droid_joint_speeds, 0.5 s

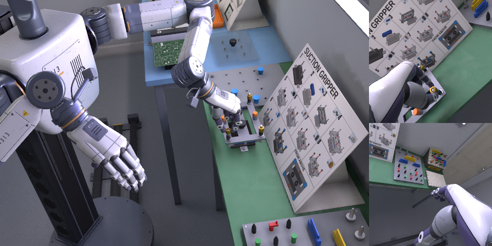R joints 89 63 -55 123 76 -99 54, 478 -262 1129, 0 0 -100, 100 0 0, 96, tips 15 -12 123, 21 106 124, 4 106 125, -13 107 122, -28 104 102. L joints 91 40 -97 114 51 -89 98, 550 152 927, 0 1 -100, -94 -35 0, 3, tips 16 -34 124, 16 -60 125, 7 -44 63, -10 -43 56, -22 -42 51. Torso joints 656. Base. Camera 934 -709 1754, -40 65 -64, 89 45 -10

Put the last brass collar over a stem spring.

[0.00, 0.00, 0.00, 0.00, 0.00, 0.00, 0.00, 0.00, 0.000, 0.000, 0.000, 0.000, 0.000, 0.000, 0.000, 0.000, 0.000, 0.000, 0.000, 0.000, 0.000, 0.000, 0.000, -0.02, 0.00, -0.01, 0.00, -0.03, 0.01, 0.01, 0.93, 0.000, 0.020, 0.004, -0.002, -0.019, 0.004, 0.003, 0.000, -0.003, 0.000, -0.002, -0.002, 0.000, 0.000, 0.000, 0.000, 0.000, 0.000, 0.000]
